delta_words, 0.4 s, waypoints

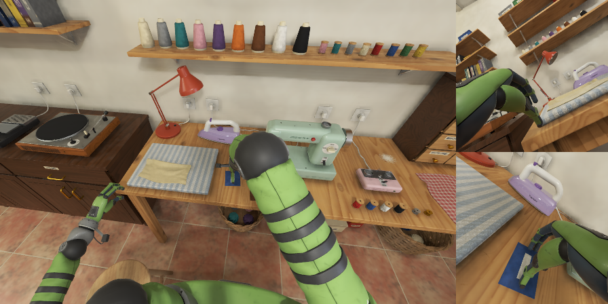R 28 763 614, -2 100 2, 2 -2 100, 64, tips 15 2 146, 23 79 144, 6 83 143. L -488 725 474, 16 50 85, -9 87 -49, 32, tips 15 -17 147, 23 -64 144, 6 -64 143. Camera 786, 0 70 72, 100 0 0

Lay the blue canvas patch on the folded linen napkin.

R left 1 up 5 away 4 tipaway 1 close 14t500509501i501490500m500491501 L right 0 close 1t500500500i500499500m500500500
